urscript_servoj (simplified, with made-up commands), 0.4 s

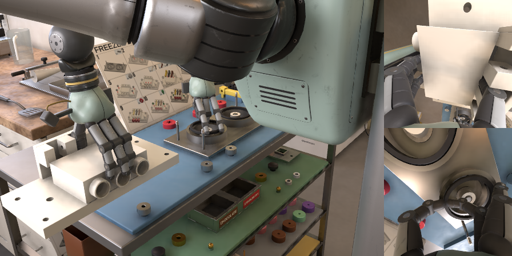R joints 99 39 -125 92 -61 11 -7, 528 -261 49, -9 5 -99, -86 50 10, 0, tips 0 -14 129, 23 91 138, 0 4 131, -23 93 137. L joints 115 47 -118 129 -74 16 -11, 379 218 179, -15 0 -99, 99 -1 -15, 116, tips 0 64 146, 23 -53 147, 0 -70 147, -23 -53 147. Torso joints 856. Base. Camera -230 630 566, 61 -67 -42, -75 -66 -4
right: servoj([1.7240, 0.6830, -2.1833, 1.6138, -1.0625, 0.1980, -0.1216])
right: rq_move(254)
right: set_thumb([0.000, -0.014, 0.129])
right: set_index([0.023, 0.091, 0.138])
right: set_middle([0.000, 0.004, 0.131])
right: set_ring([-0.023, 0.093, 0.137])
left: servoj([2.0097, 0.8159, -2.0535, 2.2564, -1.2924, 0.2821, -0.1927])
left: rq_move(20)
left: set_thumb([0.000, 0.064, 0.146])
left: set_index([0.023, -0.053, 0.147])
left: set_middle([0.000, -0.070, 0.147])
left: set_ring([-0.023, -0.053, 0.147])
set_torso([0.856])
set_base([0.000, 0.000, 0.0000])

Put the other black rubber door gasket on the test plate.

right: servoj([1.7203, 0.6805, -2.1823, 1.6135, -1.0599, 0.1982, -0.1215])
right: rq_move(248)
right: set_thumb([0.000, -0.016, 0.129])
right: set_index([0.023, 0.091, 0.140])
right: set_middle([0.000, 0.006, 0.131])
right: set_ring([-0.023, 0.093, 0.138])
left: servoj([2.0214, 0.8200, -2.0465, 2.2695, -1.2967, 0.2803, -0.1825])
left: rq_move(50)
left: set_thumb([0.000, 0.041, 0.149])
left: set_index([0.023, -0.039, 0.147])
left: set_middle([0.000, -0.054, 0.151])
left: set_ring([-0.023, -0.037, 0.147])
